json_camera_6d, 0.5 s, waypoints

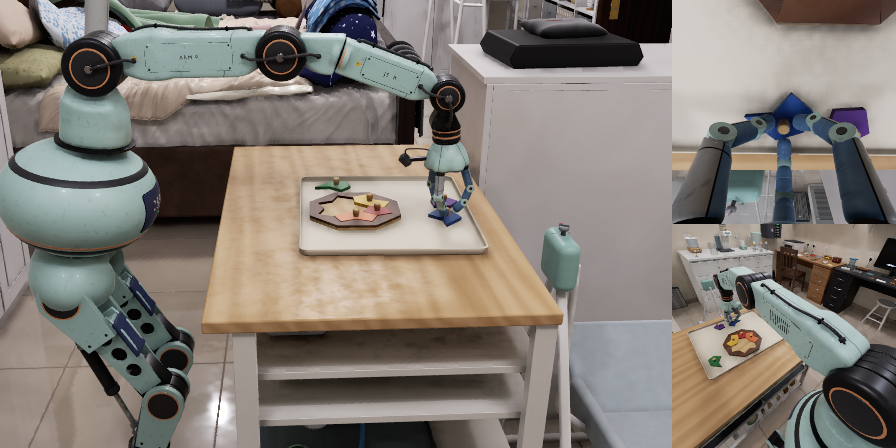R 243 -38 1728, 6 92 39, 45 -37 81, 25, tips 0 -21 147, 18 10 146, -18 11 146. Base. Camera 661, 1 -92 -39
{"arm": {"position": [0.243, -0.038, 1.728], "rotation": [-0.890, -0.124, 0.439, 0.452, -0.370, 0.812], "gripper": 0.025, "thumb": [0.000, -0.021, 0.147], "index": [0.018, 0.010, 0.146], "middle": [-0.018, 0.011, 0.146]}, "base": [0.000, 0.000, 0.000]}

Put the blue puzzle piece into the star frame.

{"arm": {"position": [0.243, -0.034, 1.729], "rotation": [-0.890, -0.124, 0.439, 0.452, -0.370, 0.811], "gripper": 0.021, "thumb": [0.000, -0.016, 0.147], "index": [0.014, 0.008, 0.146], "middle": [-0.015, 0.009, 0.146]}, "base": [0.000, 0.000, 0.000]}
